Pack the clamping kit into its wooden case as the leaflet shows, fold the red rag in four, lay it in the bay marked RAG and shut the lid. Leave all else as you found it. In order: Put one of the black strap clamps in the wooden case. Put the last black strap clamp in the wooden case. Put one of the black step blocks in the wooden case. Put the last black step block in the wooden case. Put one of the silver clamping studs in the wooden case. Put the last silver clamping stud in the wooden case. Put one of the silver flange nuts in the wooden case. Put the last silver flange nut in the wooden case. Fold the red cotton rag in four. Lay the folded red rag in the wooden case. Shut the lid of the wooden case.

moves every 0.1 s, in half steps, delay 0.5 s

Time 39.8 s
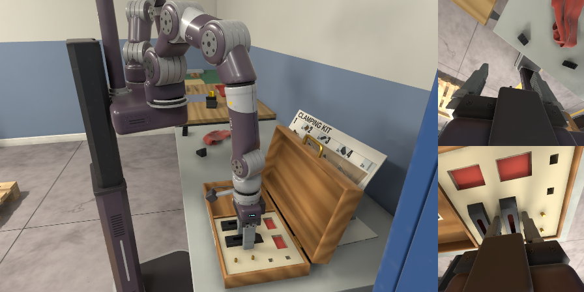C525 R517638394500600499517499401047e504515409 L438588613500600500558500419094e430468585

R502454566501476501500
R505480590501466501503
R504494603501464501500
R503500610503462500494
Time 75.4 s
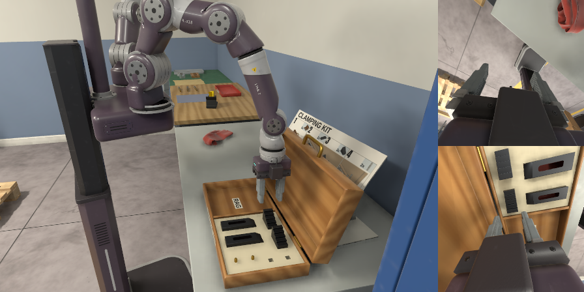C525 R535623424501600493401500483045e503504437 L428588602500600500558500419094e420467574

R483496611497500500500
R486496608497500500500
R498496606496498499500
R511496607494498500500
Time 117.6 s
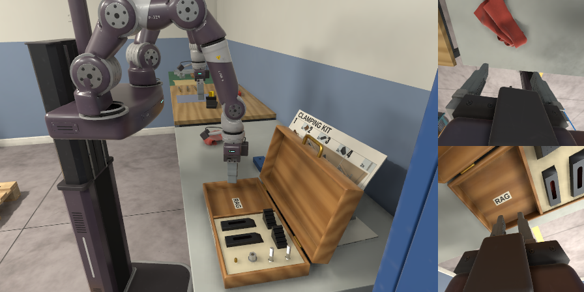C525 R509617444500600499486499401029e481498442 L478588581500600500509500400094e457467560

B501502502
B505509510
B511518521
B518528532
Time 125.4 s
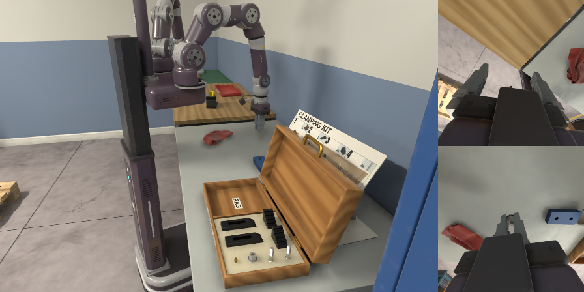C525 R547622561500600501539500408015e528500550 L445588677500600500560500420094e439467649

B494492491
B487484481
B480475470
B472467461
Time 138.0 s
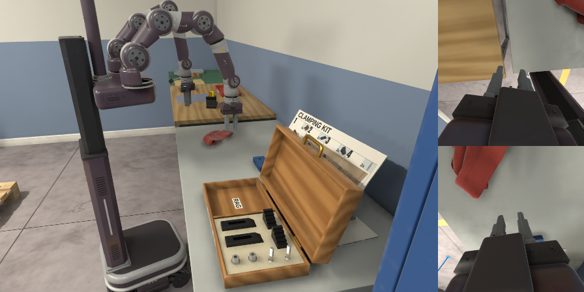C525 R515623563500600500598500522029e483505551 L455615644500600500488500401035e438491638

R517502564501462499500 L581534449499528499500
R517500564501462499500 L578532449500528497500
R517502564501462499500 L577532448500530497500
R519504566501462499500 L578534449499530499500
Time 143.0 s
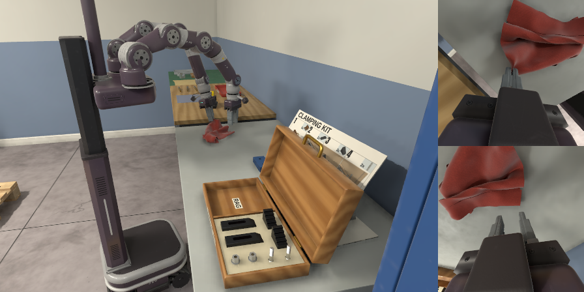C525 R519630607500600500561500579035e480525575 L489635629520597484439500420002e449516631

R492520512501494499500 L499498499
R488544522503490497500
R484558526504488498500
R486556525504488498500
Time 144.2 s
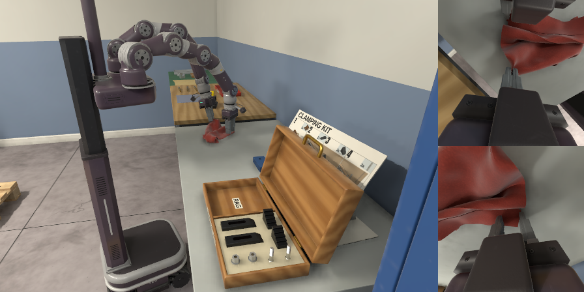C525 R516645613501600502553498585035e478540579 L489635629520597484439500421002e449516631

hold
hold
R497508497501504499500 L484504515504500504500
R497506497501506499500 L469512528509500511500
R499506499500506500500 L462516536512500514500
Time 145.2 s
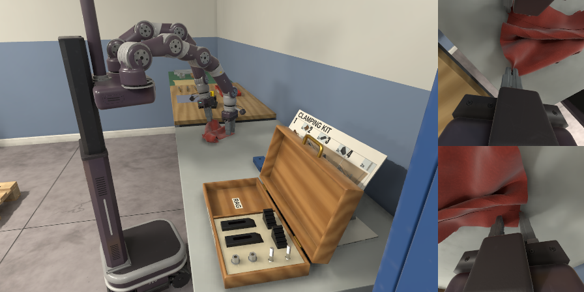C525 R516646613501600502555497584035e478541579 L485636633515598488439500421002e450516633

L476508521
hold
hold
hold
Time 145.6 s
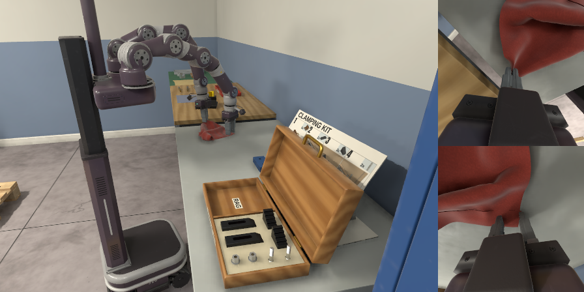C525 R516646613501600502559497581035e478540578 L478640641505600495439499421002e451518637

hold
hold
L497498497
hold
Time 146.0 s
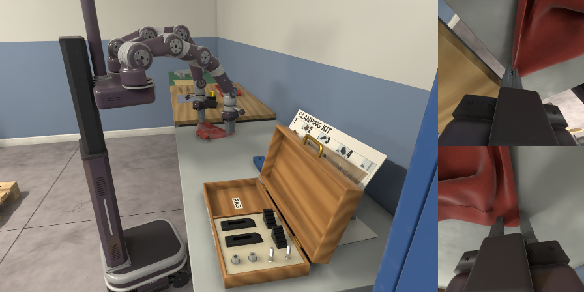C525 R516646613501600502561498580035e478541578 L474641645500600499439500421002e451519637

hold
hold
R490484505
R479468514
R462472527
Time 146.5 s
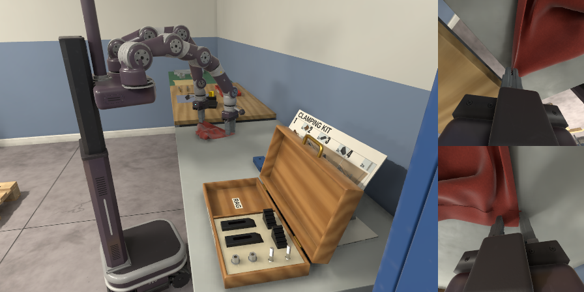C525 R516646613501600502561498580035e478541578 L474641644500600499439500421002e451519637

R449492535
R460510529
R479520514500500500500
R501520496
R515514484
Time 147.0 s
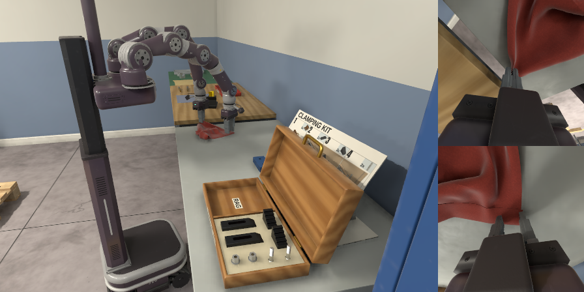C525 R513642615501600502561497579035e476536581 L474641645500600499439499421002e451519637

R527504476
R531500472
R534500471
R534500471
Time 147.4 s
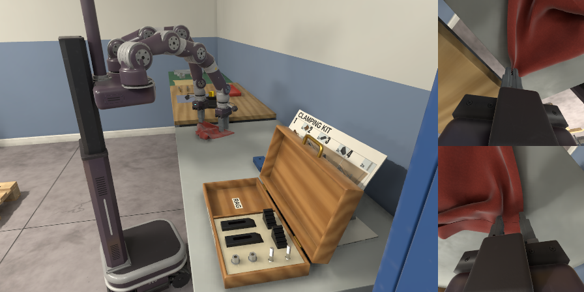C525 R507645620502600502561498579035e473539583 L474641645500600499439500421002e451519637

R534500471
R532500470 L499498499501500501500
R534500471
R534500471
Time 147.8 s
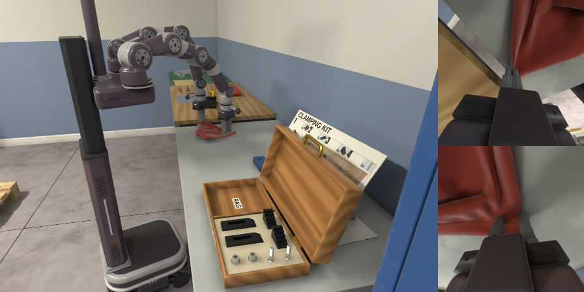C525 R512646616501600502561498579035e477540580 L474641645500600499439500421002e451519637

R532500470
R530500473 L499500499
R519502482497500500500 L505498494
R505504491496500502500 L512498489
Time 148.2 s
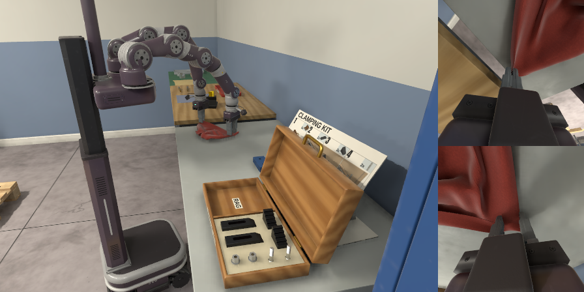C525 R520646610501600502561498579035e481542576 L474641645500600500439500421002e451519637

L508498491
R497504497
hold
hold
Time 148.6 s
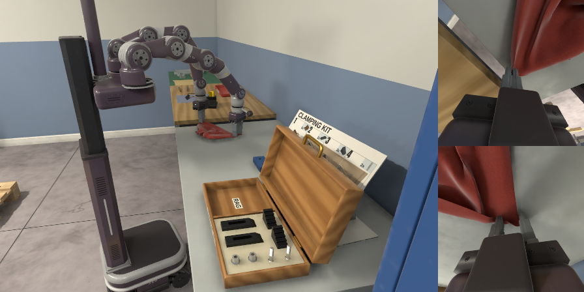C525 R527646605501600502561498579035e483545572 L474642644500600500439500421002e452519637

hold
hold
L500498500
hold
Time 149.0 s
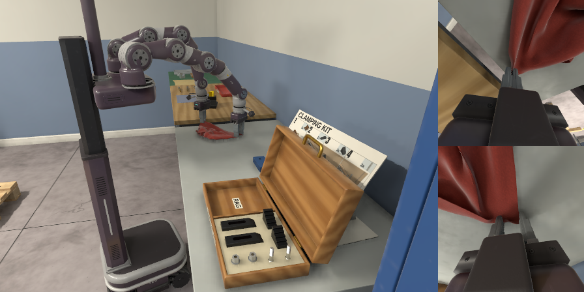C525 R527646604500600500561500579035e484546572 L476641643500600500439500421002e452519636

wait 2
R497504497500500500490
R497504497500500500490
R499504499500500500490
R499504499500500500490
R499504499500500500490 L500500500
R496504499500500500492
R496504499501500499492
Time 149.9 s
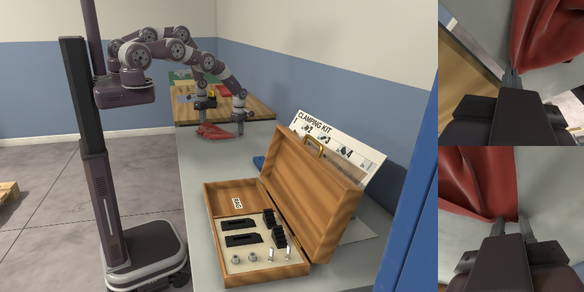C525 R527646604500600500561500579025e484546572 L476641643500600500439500421002e452519636

R496504499501500499495
R496504499500500500495
R496504499500500500495 L499498499
R496504499500500500495
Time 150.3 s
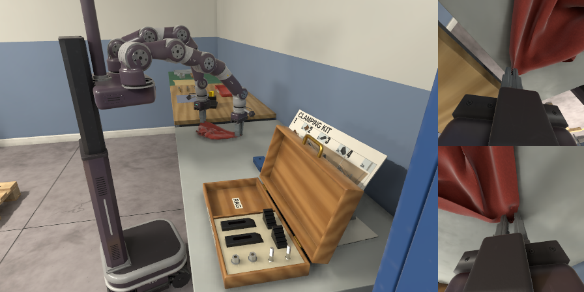C525 R527646604500600500561500579011e484546572 L476642643500600500439500421002e452519636

hold
hold
hold
hold
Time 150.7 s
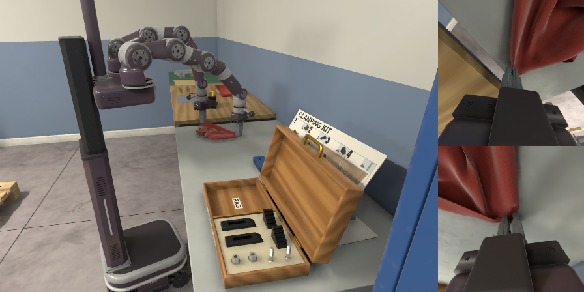C525 R527646604500600500561500579010e484546572 L476642643500600500439500421002e452519636

R484472485500504500500 L491470492500502500500
R469440469500506500500 L484444482500506500500
R461420459500508500500 L476430476500510500500
R457422455499510501500 L472432472500510500500
R454428453499512501500 L472436469500510500500
R452434449499514501500 L473440467499512501500
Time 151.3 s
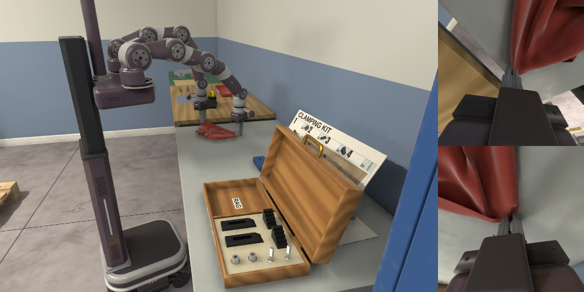C525 R526645603500600500562500579003e484542572 L476640643500600500439500421002e452517635

R451438447499514501500 L471442466499514501500
R448440447499514501500 L470442465500514500500
R446440446499514501500 L468442463500514500500
R445438445499512501500 L467442462500514503500
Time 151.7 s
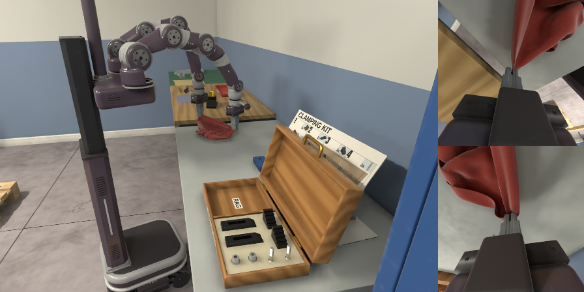C525 R519631596501600501566499575003e481519569 L471627638501600500434500425002e448503631

R445440448499512501500 L467444462500514503500
R445440448499514501500 L468444463499514501500
R445440448497514503500 L468444463499516501500
R445438448499514501500 L468444461500514500500
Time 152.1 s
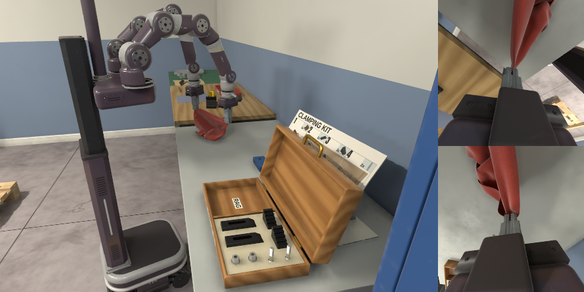C525 R508617583501600501574499567003e476502562 L464614630501600500426501432002e442490626

R445440448499514501500 L468444461500514500500
R443440446499514501500 L470442462499514501500
R445438448499514501500 L471440463499514501500
R448436450499514501500 L474438466499512501500
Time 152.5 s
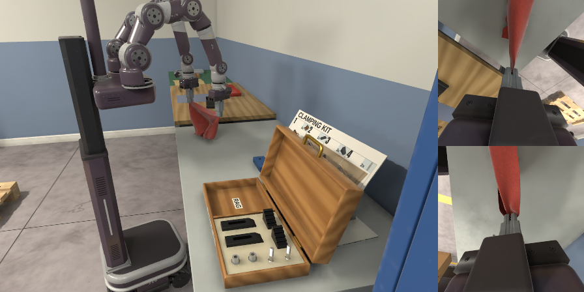C525 R498606573501600501579499561003e467487555 L459603624500600500421500439002e434479620

R453430457497512503500 L479436470500512500500
R460424464499508501500 L482434475499510501500
R467418473499506501500 L485432481499506501500
R475418480499506501500 L486434485499504501500
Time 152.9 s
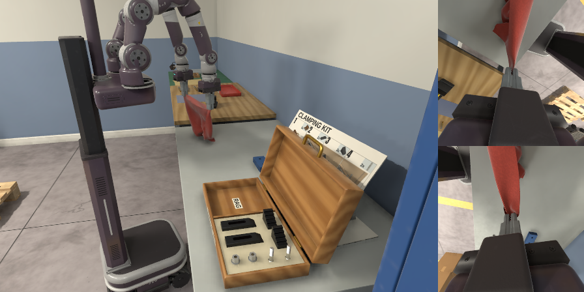C525 R487594563501600501585499553003e456475546 L453592616500600500415500447002e423470614

R484446488e474462487 L494456492e469488499
R494476495e501476499 L497482497
Re509492502
R501500501 L504500501500502500500
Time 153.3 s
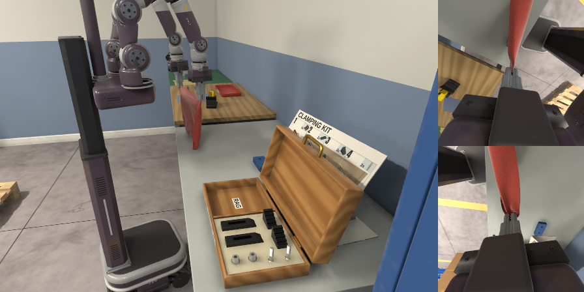C525 R478580554501600501588499547003e440465537 L448579610500600500411500454002e410462611

hold
hold
L496498499
hold
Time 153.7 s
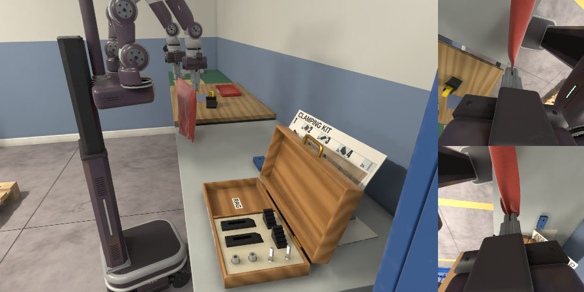C525 R475571552501600500589499545003e436460535 L447571608500600499411500455002e405459611

L497498500
L497498500
hold
hold
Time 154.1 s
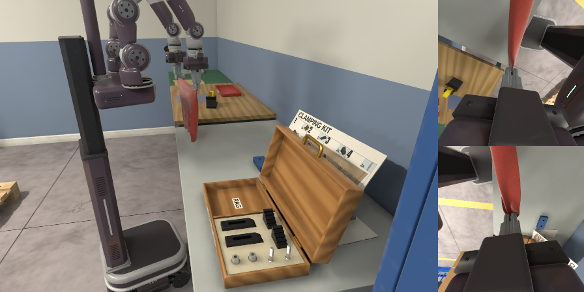C525 R476571552500600500589500545003e436460535 L447571609500600500410500455002e405459611

hold
hold
hold
hold
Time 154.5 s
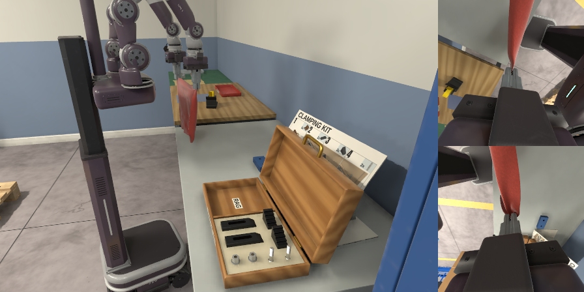C525 R476571552500600500589500545003e436460535 L447571608500600499410500455002e405459611

hold
hold
hold
hold
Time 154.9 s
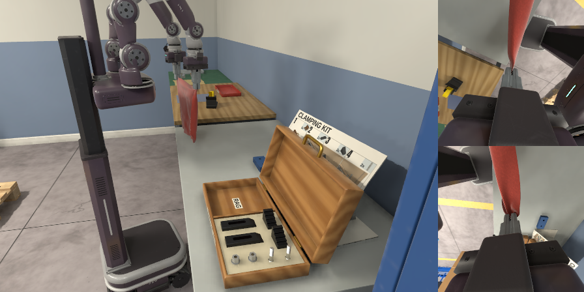C525 R476571552500600500589500545003e436460535 L447571608500600500410500455002e405459611

hold
hold
hold
hold
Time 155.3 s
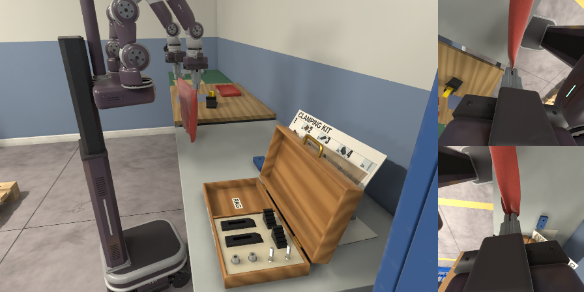C525 R476571552500600500589500545003e436460535 L447571608500600500410500455002e405459611

hold
hold
hold
hold
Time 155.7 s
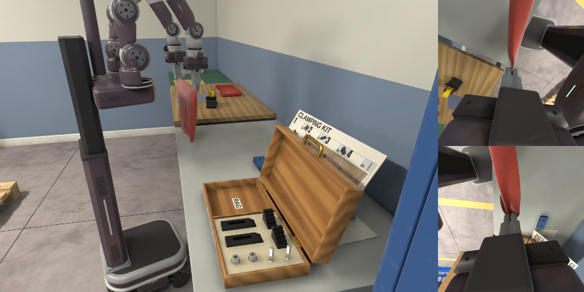C525 R476571552500600500589500545003e436460535 L447571608500600500410500455002e405459611

hold
hold
hold
hold
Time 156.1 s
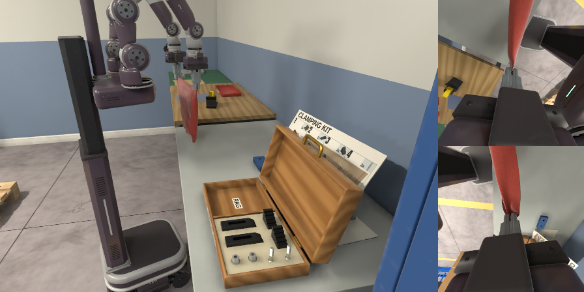C525 R476571552500600500589500545003e436460535 L447571608500600500410500455002e405459611

hold
hold
hold
hold
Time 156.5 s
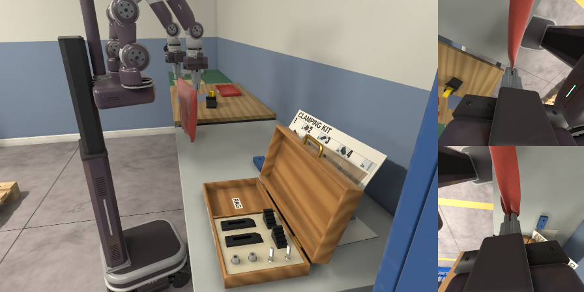C525 R476571552500600500589500545003e436460535 L447571608500600500410500455002e405459611

hold
hold
hold
R513528506 L513528509
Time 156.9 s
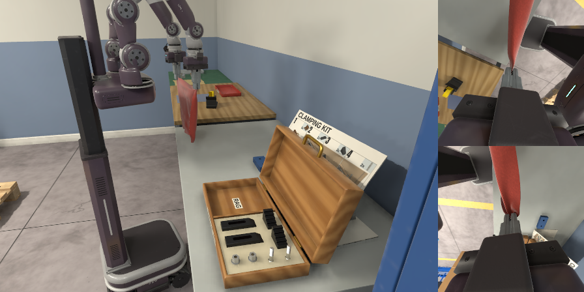C525 R476571552500600500589500545003e436460535 L447571608500600500410500455002e405459611

R530554514 L529554518
R546562520 L545562527
R555554526 L554552530
R558546528 L557544533501500499500
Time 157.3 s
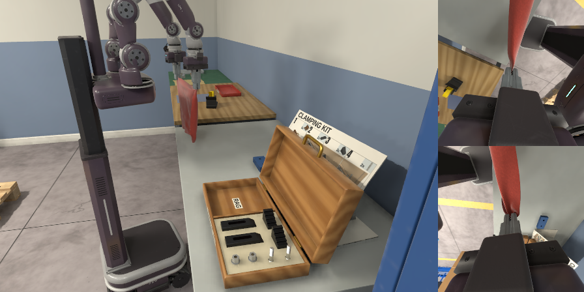C525 R476571552500600500589500545003e436460535 L447571608500600500410500455002e405459611

R557540530 L555540531
R555544528 L554544530
R554550527 L552548528
R552554526 L552554528
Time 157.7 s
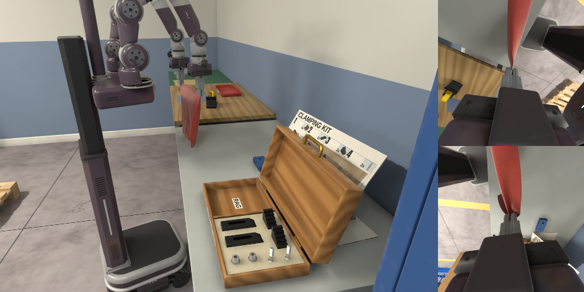C525 R483581555499600500589501545003e451467541 L454581612499600499411499455002e419467613

R549556526 L550556529
R549558526 L548558527
R549558526 L548556527
R548556524 L548556527
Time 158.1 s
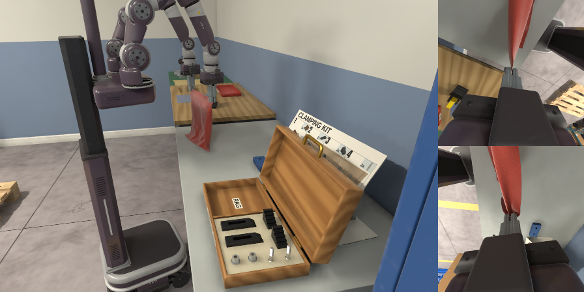C525 R495590561499600500589501545003e464476547 L466591618499600499411499455002e431476617

R548556524 L548556527
R548558524 L548556527
R545552522 L545552525
R529532513 L528534514
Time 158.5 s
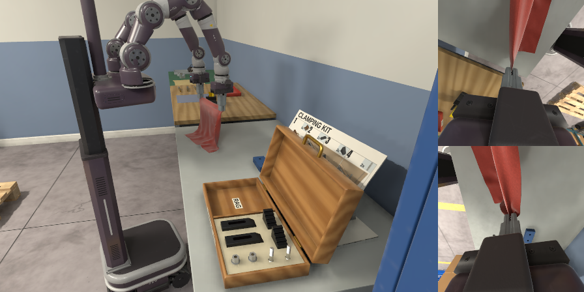C525 R506602567499600500589501545003e475488552 L477602624499600499410499455002e442488620

R510512504 L509512505
L499498501
R496498499
hold
